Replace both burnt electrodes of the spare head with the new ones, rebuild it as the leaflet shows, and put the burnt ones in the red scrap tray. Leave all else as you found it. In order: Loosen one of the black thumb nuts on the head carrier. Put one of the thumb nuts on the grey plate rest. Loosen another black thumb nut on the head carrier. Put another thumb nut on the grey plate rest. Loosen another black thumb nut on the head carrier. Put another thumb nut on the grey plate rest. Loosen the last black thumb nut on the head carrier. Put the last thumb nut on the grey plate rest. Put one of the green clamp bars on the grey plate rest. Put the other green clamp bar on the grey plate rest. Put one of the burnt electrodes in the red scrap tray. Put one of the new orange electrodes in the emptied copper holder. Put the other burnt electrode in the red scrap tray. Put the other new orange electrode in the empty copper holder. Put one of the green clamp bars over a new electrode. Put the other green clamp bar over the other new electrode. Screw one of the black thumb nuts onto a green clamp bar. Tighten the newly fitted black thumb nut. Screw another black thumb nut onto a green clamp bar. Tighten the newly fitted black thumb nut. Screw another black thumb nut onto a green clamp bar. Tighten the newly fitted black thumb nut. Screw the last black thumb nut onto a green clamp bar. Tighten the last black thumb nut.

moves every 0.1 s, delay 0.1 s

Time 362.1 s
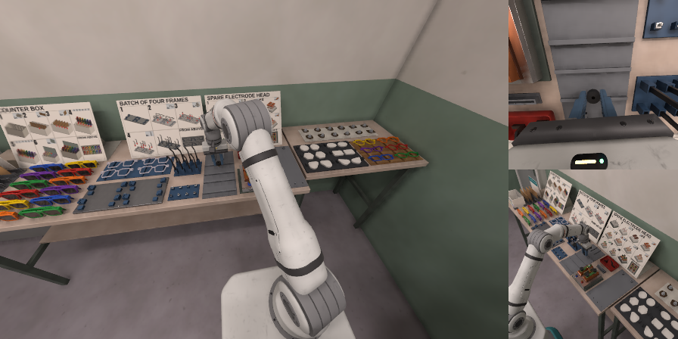C545 R458646409500600500403500475025e498549334

R508467498500447500500
R512470497499443500500
R516473497499442500500
R521478495500442500500
R525483492500442500500
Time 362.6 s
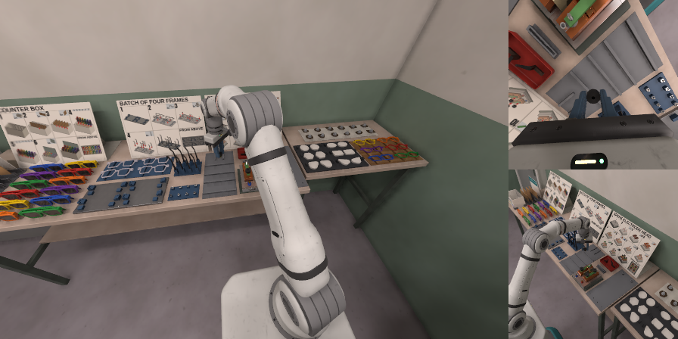C545 R461632408499600500455499411025e502542329

R531490490500443500500
R535496490500443500500
R538499489500442500500
R538501489500442500500
R536504489500443500500
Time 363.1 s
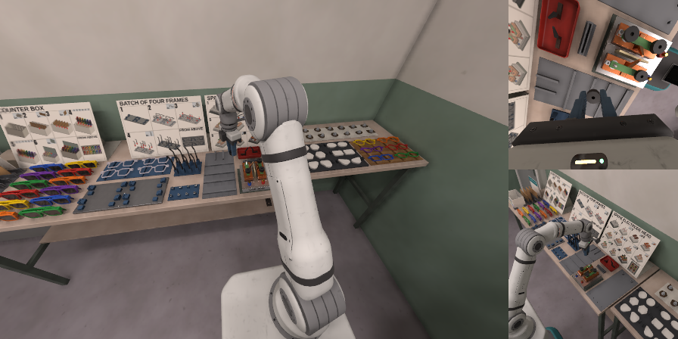C545 R479626402499600499564500424025e512534322

R532507491500445500500
R522510494500456500500
R512510496500470500500
R504506499500484500500
hold
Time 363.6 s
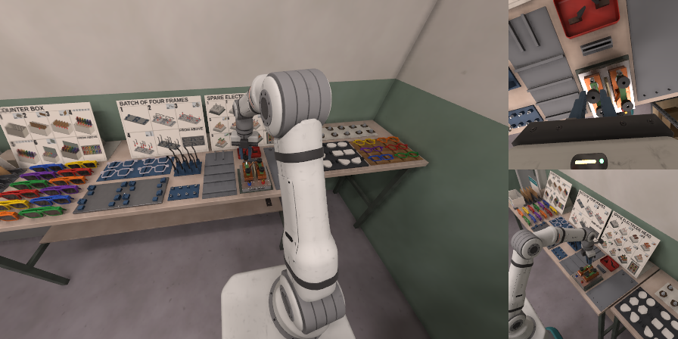C545 R493630398500600499600500499025e518530318

R500500500
hold
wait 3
R500503500
R500506500
R500507501
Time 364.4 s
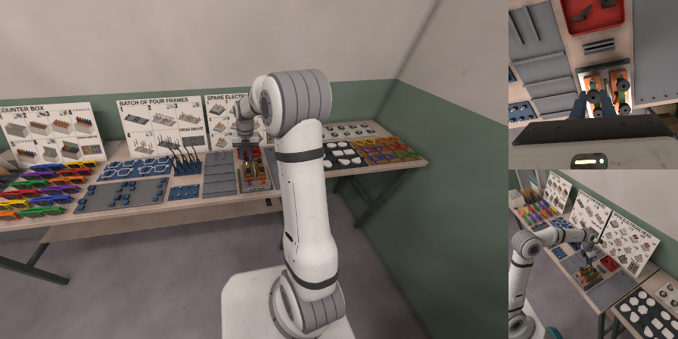C545 R493631398500600499600500504025e518531318

R500507501
R501505500
hold
hold
hold
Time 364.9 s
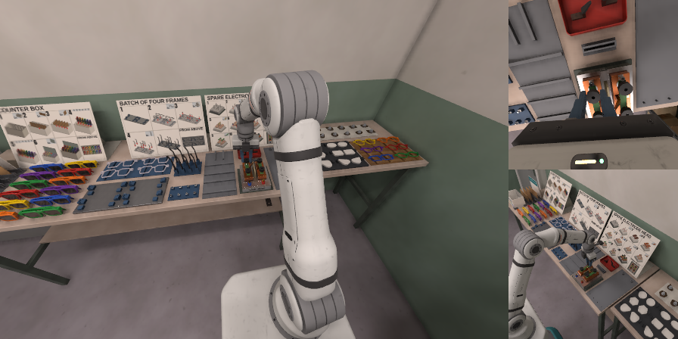C545 R493634398500600499600500504025e518531320

hold
R500503500
R500506500500504500500
R500506500500523500500
R500502499500543500500
R500502499500553500500
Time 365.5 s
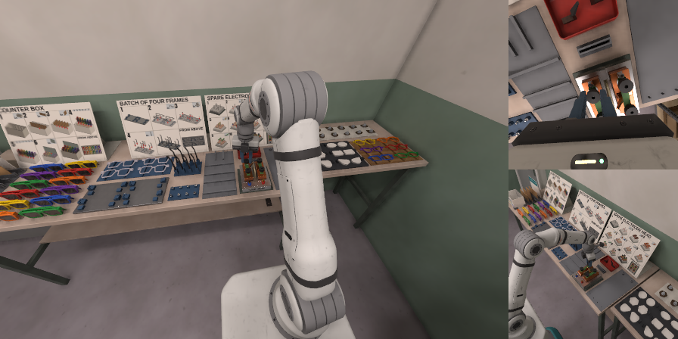C545 R493635398500600499600500490025e517532320

R500502499500556499500
R500502499500556499500
R500502499500556500500
R499502500499556500500
R499502500499557500500
